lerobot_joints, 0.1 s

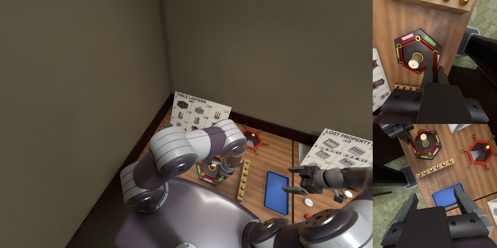R joints 39 7 65 76 30 47 -140, 358 -323 1132, 9 40 -91, 98 -21 0, 92. L joints -44 41 53 71 -12 18 -35, 323 -42 972, 0 9 -100, -100 0 0, 15. Torso joints 952. Base. Camera 9 26 1818, 53 23 -81, 39 -92 0
{"right_j1.pos": 38.6, "right_j2.pos": 7.4, "right_j3.pos": 64.8, "right_j4.pos": 75.9, "right_j5.pos": 30.0, "right_j6.pos": 47.2, "right_j7.pos": -140.2, "right_grip.pos": 98, "left_j1.pos": -43.6, "left_j2.pos": 41.0, "left_j3.pos": 53.3, "left_j4.pos": 71.2, "left_j5.pos": -11.8, "left_j6.pos": 18.3, "left_j7.pos": -35.1, "left_grip.pos": 16, "t1.pos": 951.7, "forward.pos": 0.0, "left.pos": 0.0, "turn_left.pos": 0.0}

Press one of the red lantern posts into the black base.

{"right_j1.pos": 38.6, "right_j2.pos": 7.4, "right_j3.pos": 64.7, "right_j4.pos": 75.9, "right_j5.pos": 30.0, "right_j6.pos": 47.2, "right_j7.pos": -140.2, "right_grip.pos": 98, "left_j1.pos": -43.6, "left_j2.pos": 43.0, "left_j3.pos": 53.1, "left_j4.pos": 70.0, "left_j5.pos": -11.7, "left_j6.pos": 17.8, "left_j7.pos": -35.2, "left_grip.pos": 0, "t1.pos": 951.6, "forward.pos": 0.1, "left.pos": 0.0, "turn_left.pos": 0.0}
